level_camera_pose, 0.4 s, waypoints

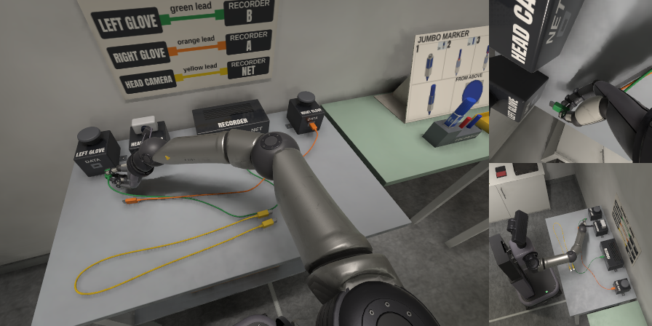R -375 507 386, -99 10 7, 10 99 -5, 5, tips 12 30 105, 19 47 105, 5 48 105, -8 36 47. Base. Head -26 50. Camera 568, 0 76 65, 100 0 0
R406627346401510507510599495005t500500500i500500500m500500500r500500500 B500500500 E500500

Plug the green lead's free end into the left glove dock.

R395629345402508517507600493000t501511497i499495498m500495498
